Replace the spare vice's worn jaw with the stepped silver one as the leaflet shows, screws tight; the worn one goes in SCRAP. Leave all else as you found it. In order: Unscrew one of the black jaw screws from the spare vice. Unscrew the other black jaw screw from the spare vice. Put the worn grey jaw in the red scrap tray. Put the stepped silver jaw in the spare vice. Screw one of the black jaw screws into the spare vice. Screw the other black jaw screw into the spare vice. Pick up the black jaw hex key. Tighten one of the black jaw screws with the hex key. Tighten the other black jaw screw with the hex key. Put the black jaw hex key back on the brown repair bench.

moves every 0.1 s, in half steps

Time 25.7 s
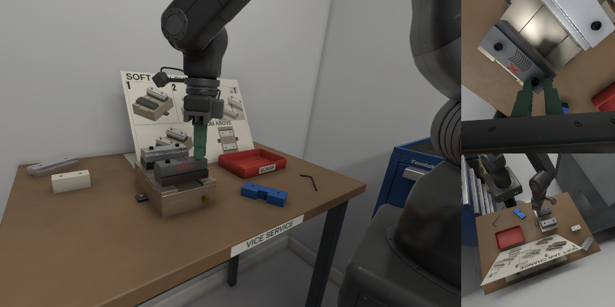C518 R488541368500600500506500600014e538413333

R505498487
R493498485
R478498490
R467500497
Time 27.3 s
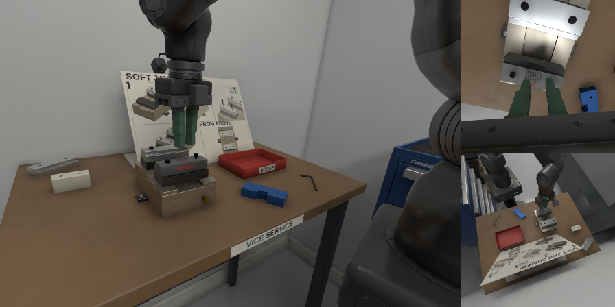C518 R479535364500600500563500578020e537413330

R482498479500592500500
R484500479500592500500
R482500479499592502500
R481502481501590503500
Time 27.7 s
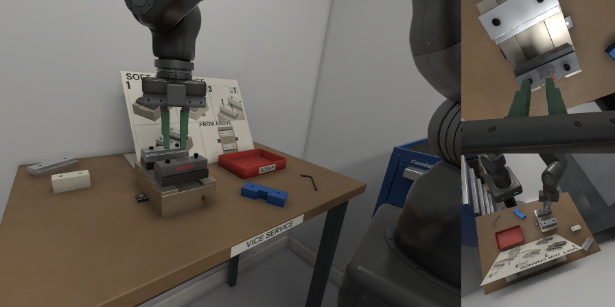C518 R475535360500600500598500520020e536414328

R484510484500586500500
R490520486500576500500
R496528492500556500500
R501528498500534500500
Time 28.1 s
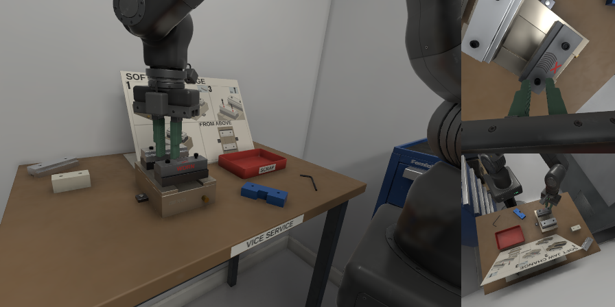C518 R473540358501600500596499472020e532416328

R502518501
R503506499499504502500
hold
hold
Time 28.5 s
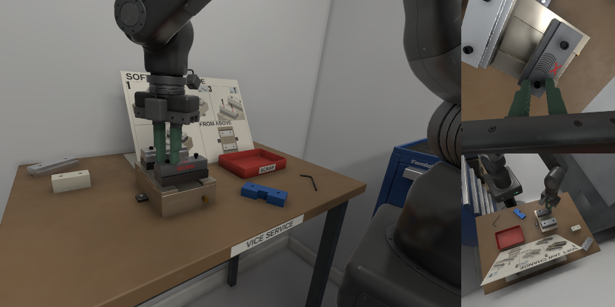C518 R473541357500600500595500468020e530416328

R502498501500500500480
hold
hold
hold
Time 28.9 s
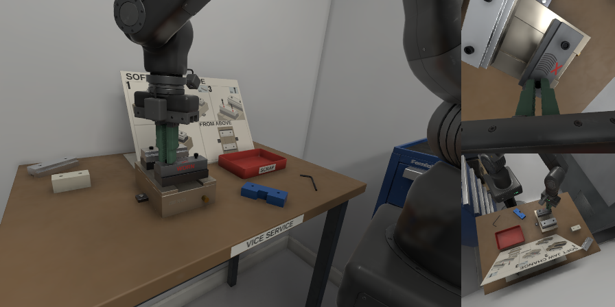C518 R472541358500600500595500468007e530417328

R504498499500492500500
R504498499500456500500
R504498499500416500500
R504498499500398500500
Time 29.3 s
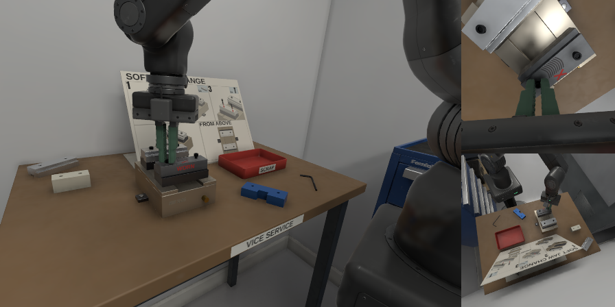C518 R472541358500600500600500509007e530416328

R504498499500394500500
R504498499500394500500
R504498499500394500500
R504498499500394500500
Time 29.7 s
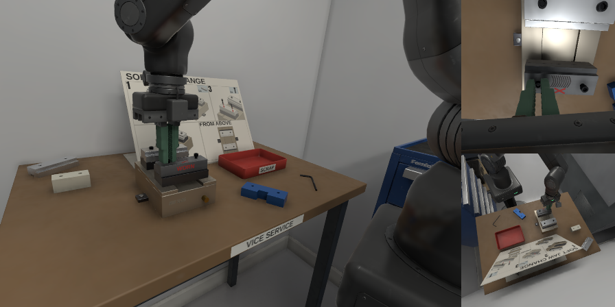C518 R472541358500600500564500576007e530416328

R503498499500400500500
R503498499500436500500
hold
hold
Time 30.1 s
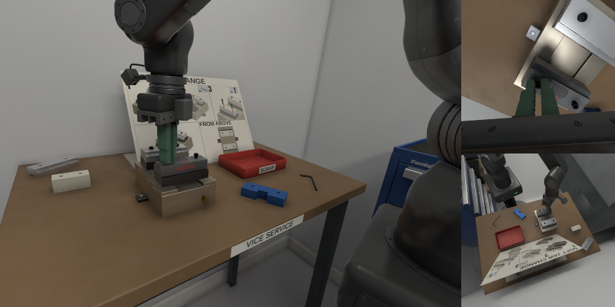C518 R472541358500600500532500595007e530416328

hold
R503498499500500500510
R503498499500500500506
hold
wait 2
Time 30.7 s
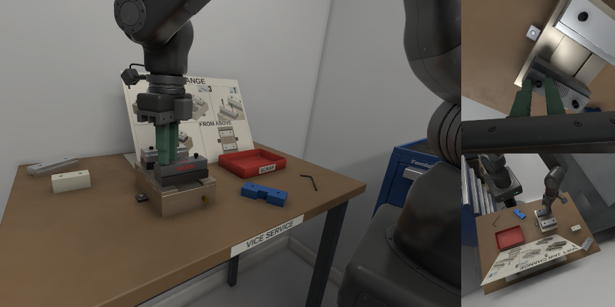C518 R473541357500600500531500595015e530416328

hold
R508500503
R517498506
R520498503
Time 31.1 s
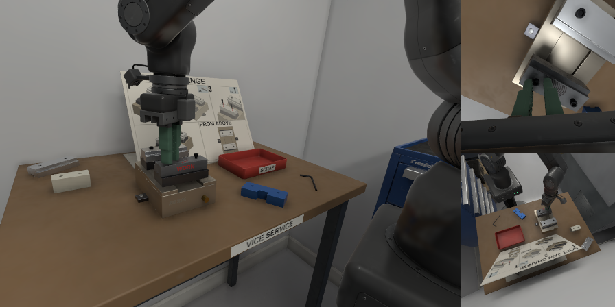C518 R474541358500600500531500595014e531416328

R515498493
R508500488
R496498486
R484498492
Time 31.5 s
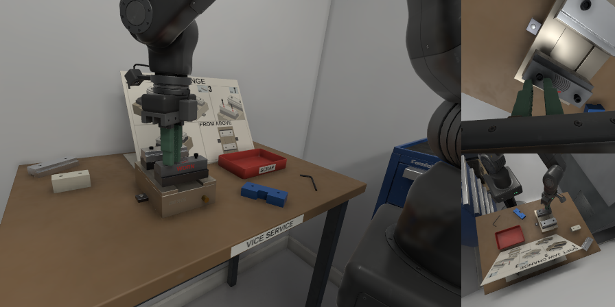C518 R475541356500600500532500595014e532415327

R470498502
R466500507
R475500510
R493500513
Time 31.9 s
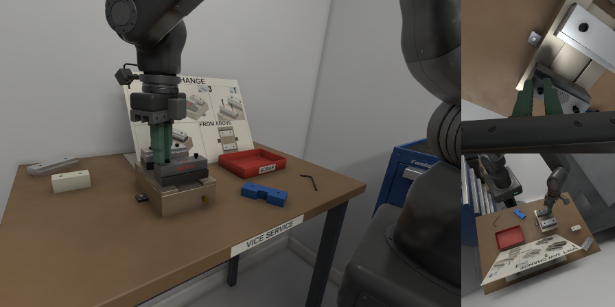C518 R469541358501600500532500595013e528418328

R508498513
R521498507
R533498497
R538498490
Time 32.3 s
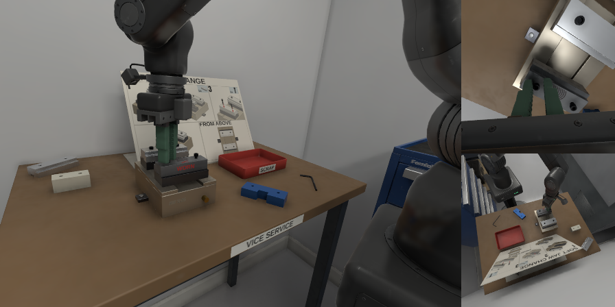C518 R473541358499600500532501595014e530417328

R528498487
R511498487
R496498486
R482500491
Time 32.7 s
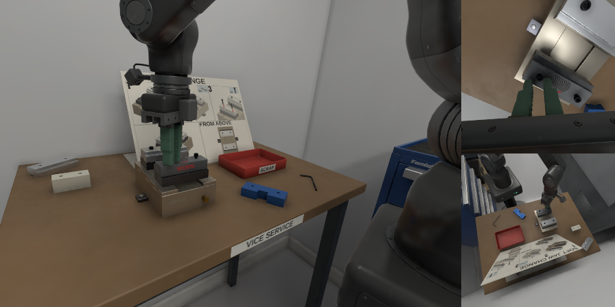C518 R475541356500600500532500595014e532415327

R470500502
R468500508
R477498511
R492500512
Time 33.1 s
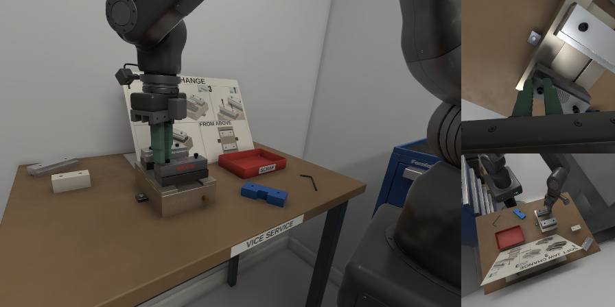C518 R469541358500600500532500595013e528418328

R506498513
R523498508
R535498497
R539498491
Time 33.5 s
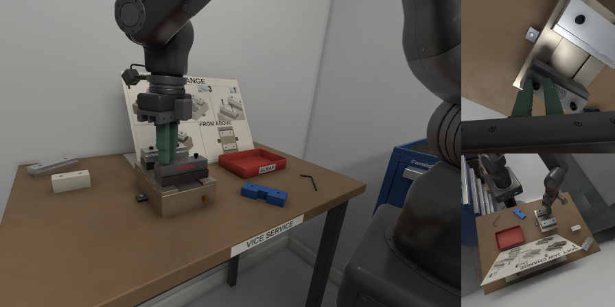C518 R473541358499600499532501595014e530416328

R527498488
R511498487
R496498486
R482498491
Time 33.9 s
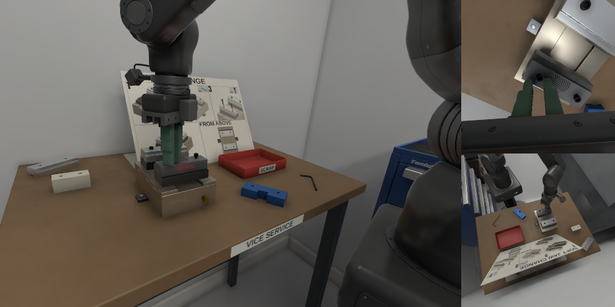C518 R475541356500600500532500595014e532415327

R470500502
R466500507
R477500511
R493498513
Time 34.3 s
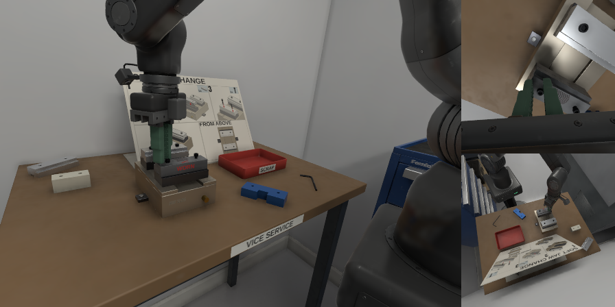C518 R469541358500600500532500595013e528418328

R508498513
R523498508
R535498497
R539498491
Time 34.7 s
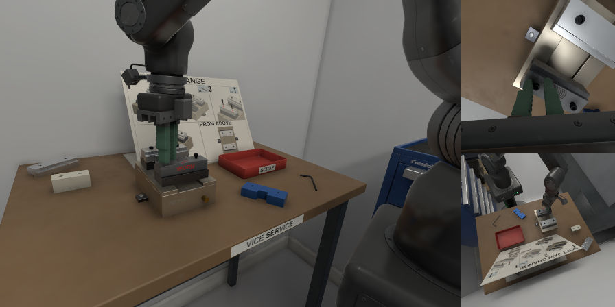C518 R473541358499600499532501595014e530416328

R527498488
R509500486
R495500485
R482498491
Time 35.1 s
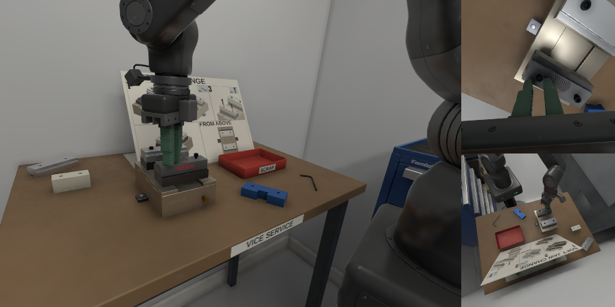C518 R475541356500600500532500595014e532416327

R470498502
R466498507
R477500511
R490498509
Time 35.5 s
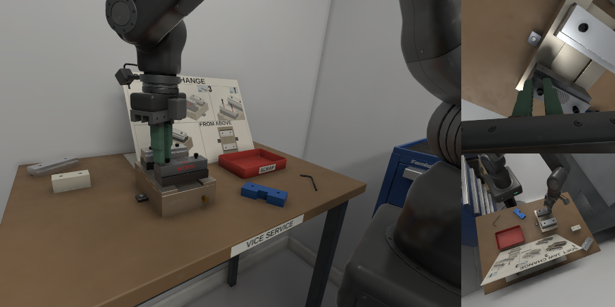C518 R469541358500600500532500595013e528418328

R498498506
hold
hold
hold
R509498505
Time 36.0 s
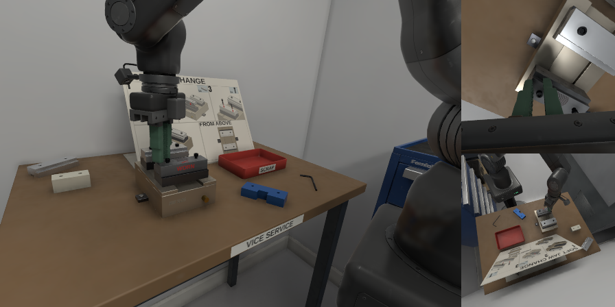C518 R469541359500600500532500595013e528418328

R516498508
R529498502
R541498493
R536498489
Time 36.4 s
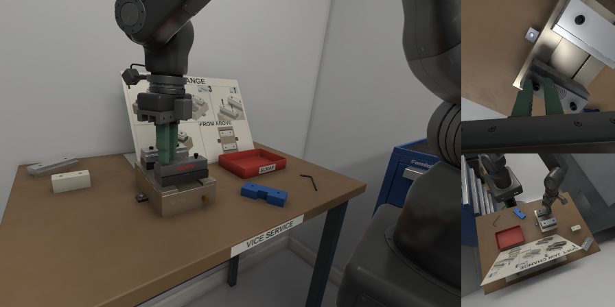C518 R473541358499600499532501595014e531416328

R519498488
R503498486
R488498487
R475500498
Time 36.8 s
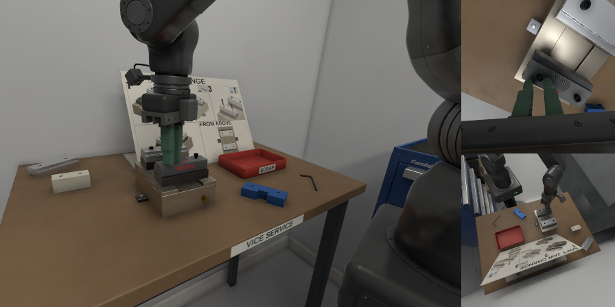C518 R475541356501600500532500595014e532416327

R464500506
R469500510
R485498512
R502498513
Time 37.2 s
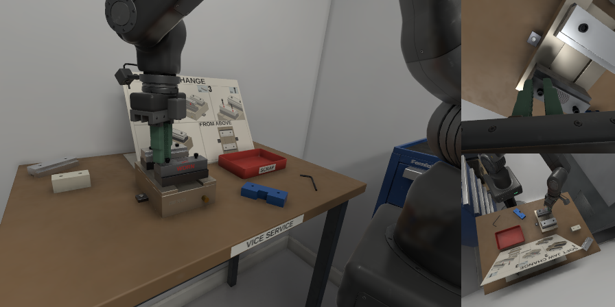C518 R469541358501600500532500595013e528418328

R515498512
R529498502
R541498493
R536498489
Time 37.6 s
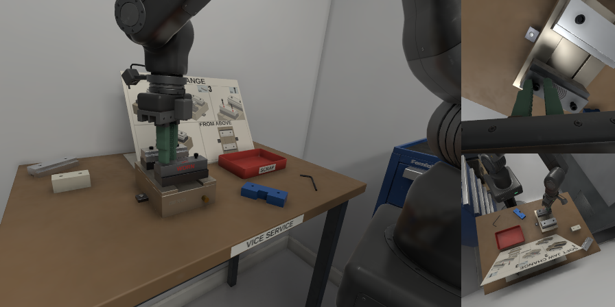C518 R473541358499600499532501595014e531416328

R517498487
R501500485
R489500488
R477498498
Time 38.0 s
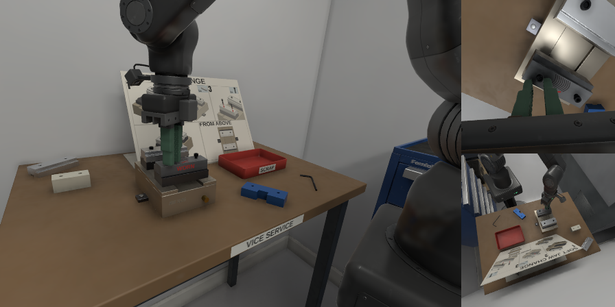C518 R475541356500600500532500595014e532416327

R464498504
R471500509
R485500512
R500500513
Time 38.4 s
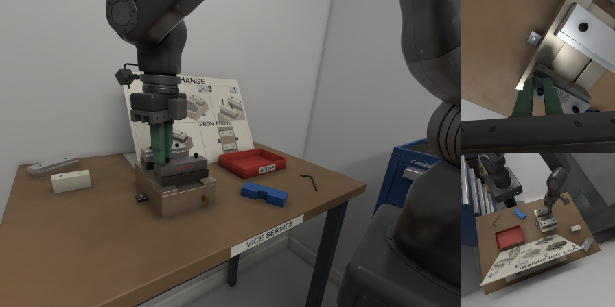C518 R469541358500600500532500595013e528418328

R515498512
R528498504
R539498492
R534498489
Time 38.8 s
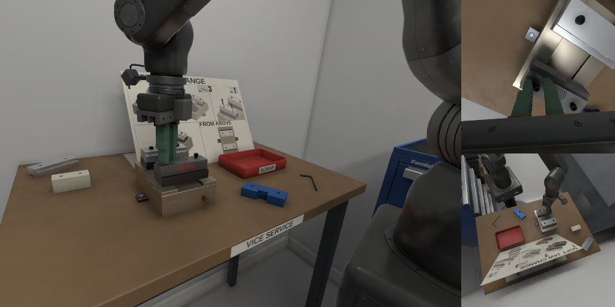C518 R473541358500600500531500595014e531416328

R519498488
R503498486
R489498488
R476498496
